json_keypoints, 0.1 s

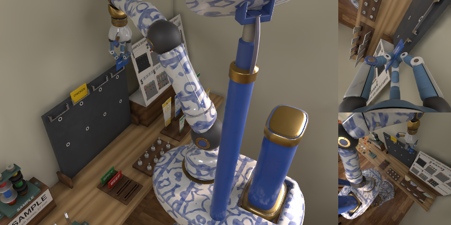R 523 -162 429, 6 0 -100, 100 -4 6, 0, tips 0 -9 147, 6 5 145, -5 5 146. Base. Camera -204 691 1088, 39 -65 -65, -86 -51 0
{"arm": {"points": [516.0, -161.6, 548.9, 512.9, -161.4, 428.6, 532.8, -162.2, 429.7], "thumb": [0.0, -9.3, 146.7], "index": [5.6, 4.9, 145.5], "middle": [-4.9, 4.9, 145.7]}, "base": [0.0, 0.0, 0.000]}

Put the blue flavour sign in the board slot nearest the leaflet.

{"arm": {"points": [540.9, -162.8, 543.6, 534.6, -162.7, 423.0, 562.7, -163.9, 424.8], "thumb": [0.0, 8.3, 137.2], "index": [-12.1, -7.0, 132.6], "middle": [12.7, -7.1, 131.9]}}
